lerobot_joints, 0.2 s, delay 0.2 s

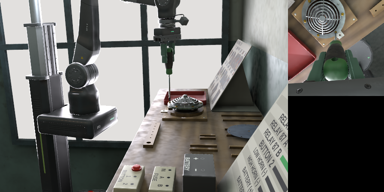R joints 0 19 82 0 79 22, 502 -63 225, 1 0 -100, -37 -93 0, 31. Torso joints 424. Base. Camera 893 -1253 378, -38 90 -23, 93 38 -4
{"j1.pos": -0.2, "j2.pos": 19.5, "j3.pos": 81.5, "j4.pos": 0.1, "j5.pos": 78.7, "j6.pos": 22.1, "grip.pos": 29, "t1.pos": 423.8, "forward.pos": 0.0, "left.pos": 0.0, "turn_left.pos": 0.0}

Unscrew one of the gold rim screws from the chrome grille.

{"j1.pos": 0.0, "j2.pos": 19.9, "j3.pos": 81.5, "j4.pos": -0.2, "j5.pos": 78.6, "j6.pos": -29.2, "grip.pos": 19, "t1.pos": 423.6, "forward.pos": 0.1, "left.pos": -0.1, "turn_left.pos": 0.0}
